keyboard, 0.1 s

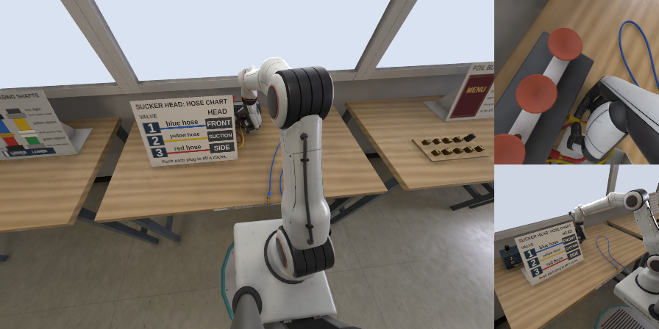R -42 638 677, -62 78 4, 78 62 -1, 0, tips 23 50 154, 26 78 156, 9 65 88, -15 61 79, -31 60 72. Base. Camera 1518, 0 83 56, 100 0 0

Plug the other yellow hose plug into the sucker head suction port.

-
